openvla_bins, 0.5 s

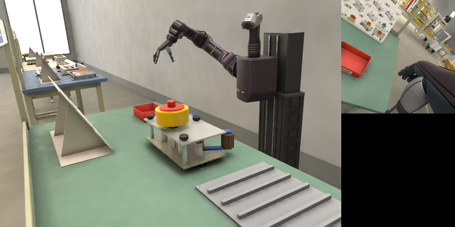R -35 -293 1549, 7 95 30, -98 12 -16, 81, tips 13 -10 103, 18 89 104, 3 89 105, -11 90 102, -24 88 86. Base. Camera 445, -7 -95 -30

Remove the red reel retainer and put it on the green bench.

126 94 117 128 128 128 255 128 128 128 128 128 128 128 128 128 128 128 128 128 128 128 128 128 128
